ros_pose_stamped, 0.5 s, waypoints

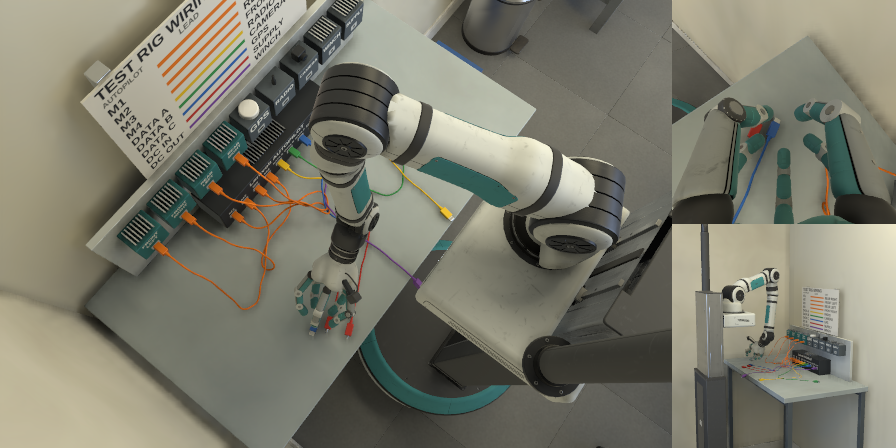R 297 306 931, -19 73 -66, 97 5 -23, 52, tips 0 -34 146, 32 -10 146, 20 27 147, -20 27 147, -32 -10 147. Base. Camera 192 420 2126, 16 -24 -96, -79 -61 2
pose: {position: {x: 0.2971, y: 0.3065, z: 0.9308}, orientation: {x: -0.661, y: -0.626, z: -0.198, w: 0.363}}
gripper: {position: 0.0517}
thumb: {thumb_x: 0.0000, thumb_y: -0.0339, thumb_z: 0.1464}
index: {index_x: 0.0320, index_y: -0.0104, index_z: 0.1462}
middle: {middle_x: 0.0200, middle_y: 0.0272, middle_z: 0.1465}
ring: {ring_x: -0.0201, ring_y: 0.0273, ring_z: 0.1467}
little: {little_x: -0.0322, little_y: -0.0104, little_z: 0.1466}
base: {forward: 0.0000, left: 0.0000, turn_left: 0.000}

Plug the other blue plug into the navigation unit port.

pose: {position: {x: 0.2959, y: 0.3081, z: 0.9228}, orientation: {x: -0.654, y: -0.632, z: -0.194, w: 0.367}}
gripper: {position: 0.0521}
thumb: {thumb_x: 0.0000, thumb_y: -0.0336, thumb_z: 0.1466}
index: {index_x: 0.0319, index_y: -0.0102, index_z: 0.1462}
middle: {middle_x: 0.0195, middle_y: 0.0273, middle_z: 0.1464}
ring: {ring_x: -0.0200, ring_y: 0.0272, ring_z: 0.1467}
little: {little_x: -0.0317, little_y: -0.0101, little_z: 0.1466}
base: {forward: -0.0001, left: 0.0001, turn_left: 0.000}
